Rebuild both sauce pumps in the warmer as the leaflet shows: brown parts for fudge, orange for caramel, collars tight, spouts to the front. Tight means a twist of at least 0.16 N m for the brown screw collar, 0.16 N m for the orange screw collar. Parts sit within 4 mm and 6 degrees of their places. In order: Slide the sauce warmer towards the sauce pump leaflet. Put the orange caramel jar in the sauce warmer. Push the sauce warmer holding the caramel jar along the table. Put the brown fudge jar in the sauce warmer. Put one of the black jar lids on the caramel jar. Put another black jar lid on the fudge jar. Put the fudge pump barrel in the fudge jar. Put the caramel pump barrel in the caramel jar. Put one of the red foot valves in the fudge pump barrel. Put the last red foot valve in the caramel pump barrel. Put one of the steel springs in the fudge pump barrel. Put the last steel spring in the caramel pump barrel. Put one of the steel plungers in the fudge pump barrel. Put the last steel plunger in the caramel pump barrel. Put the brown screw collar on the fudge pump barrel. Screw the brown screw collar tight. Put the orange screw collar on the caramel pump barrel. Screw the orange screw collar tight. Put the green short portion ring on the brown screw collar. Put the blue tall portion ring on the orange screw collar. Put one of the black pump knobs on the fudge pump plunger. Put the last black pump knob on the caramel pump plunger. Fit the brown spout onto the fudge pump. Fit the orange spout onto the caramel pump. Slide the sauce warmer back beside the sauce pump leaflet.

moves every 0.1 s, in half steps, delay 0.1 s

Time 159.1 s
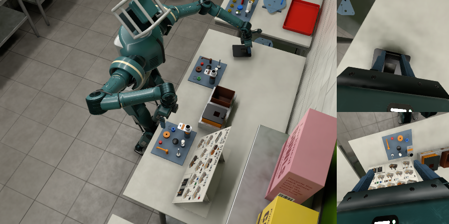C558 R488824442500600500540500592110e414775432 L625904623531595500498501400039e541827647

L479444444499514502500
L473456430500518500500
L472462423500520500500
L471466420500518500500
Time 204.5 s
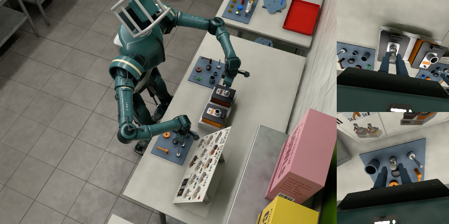C558 R507900447500600500460500408032e440823420 L572871518501600499460500408017e555820591

R500504500 L500510500
R500506500 L501512498
R501506498 L501510498
R501504498 L500510500
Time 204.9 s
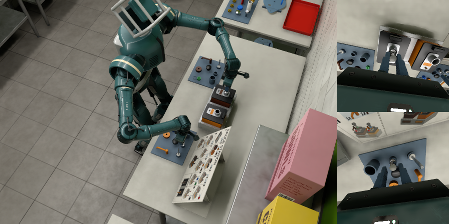C558 R507901446500600500460500408032e440824421 L573873517501600499460500408017e555821591

R500504500 L500510500
R500506500 L500512500
R500506500 L500510500
R500506500 L500510500
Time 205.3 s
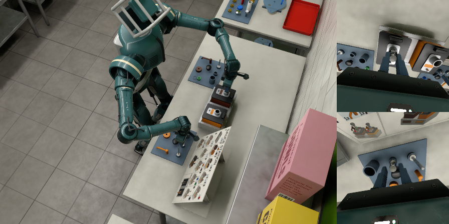C558 R507902446500600500460500408032e440824421 L573875517501600499460500408017e555822591

R500504500 L500510500
R500504500 L499510502
R500506500 L499510502
L500508500
